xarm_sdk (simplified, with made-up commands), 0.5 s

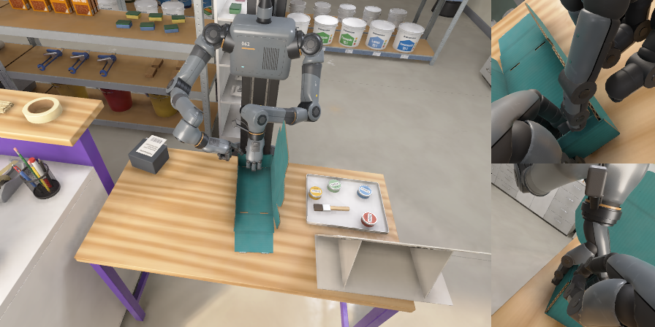R 555 -85 870, -13 22 -97, -7 97 23, 0, tips 35 77 95, 30 113 119, 6 40 65, -13 38 59. L 527 16 827, -31 -4 -95, -94 -14 32, 6, tips 16 -38 122, 25 -60 124, 6 -61 123, -14 -62 120. Base. Camera 1391 77 1752, -68 -6 -73, -13 99 3
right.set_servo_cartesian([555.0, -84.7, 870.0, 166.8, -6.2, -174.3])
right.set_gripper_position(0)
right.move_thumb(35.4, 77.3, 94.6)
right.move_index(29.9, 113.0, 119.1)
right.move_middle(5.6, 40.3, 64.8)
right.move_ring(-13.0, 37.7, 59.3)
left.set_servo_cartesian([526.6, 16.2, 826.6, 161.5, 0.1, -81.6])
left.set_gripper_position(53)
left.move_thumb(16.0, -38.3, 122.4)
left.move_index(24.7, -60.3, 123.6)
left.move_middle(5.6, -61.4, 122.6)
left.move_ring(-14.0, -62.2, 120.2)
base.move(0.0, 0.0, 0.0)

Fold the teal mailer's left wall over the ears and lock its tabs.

right.set_servo_cartesian([553.6, -83.1, 858.9, 168.4, -6.3, -174.2])
right.move_thumb(35.3, 77.2, 94.8)
right.move_index(29.0, 106.5, 121.7)
right.move_middle(5.6, 40.0, 64.8)
right.move_ring(-12.8, 37.7, 59.2)
left.set_servo_cartesian([527.0, 16.4, 824.9, 161.0, 0.2, -81.6])
left.set_gripper_position(0)
left.move_thumb(17.4, -44.3, 120.4)
left.move_index(24.7, -56.8, 122.6)
left.move_middle(5.6, -58.9, 121.7)
left.move_ring(-14.0, -61.2, 120.0)
